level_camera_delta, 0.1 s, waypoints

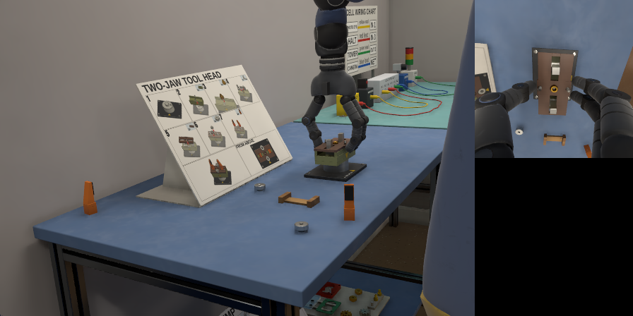R 221 294 1257, 1 100 -1, 83 -2 -55, 67, tips 0 -45 177, 15 44 178, -15 44 178. Camera 1233, -2 25 97, 100 7 0

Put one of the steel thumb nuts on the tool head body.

R500500500500500500503t500498500i500501500m500503500
